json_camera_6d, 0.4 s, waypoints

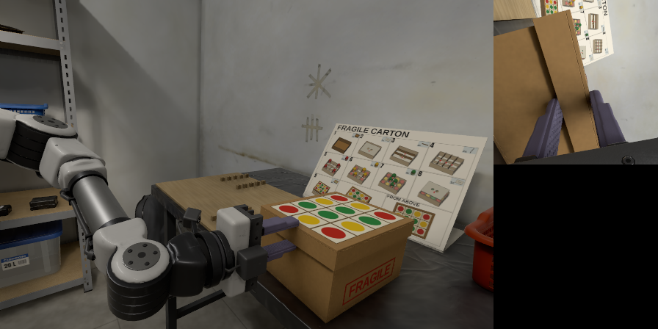R 67 112 400, 83 -6 55, 7 -97 -22, 31. Base. Camera 302, 6 -97 -22
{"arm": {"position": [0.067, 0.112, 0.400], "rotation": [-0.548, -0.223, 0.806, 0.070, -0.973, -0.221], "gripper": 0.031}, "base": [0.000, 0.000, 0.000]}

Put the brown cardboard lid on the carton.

{"arm": {"position": [0.066, 0.117, 0.400], "rotation": [-0.548, -0.224, 0.806, 0.057, -0.971, -0.231], "gripper": 0.000}, "base": [0.000, 0.000, 0.000]}
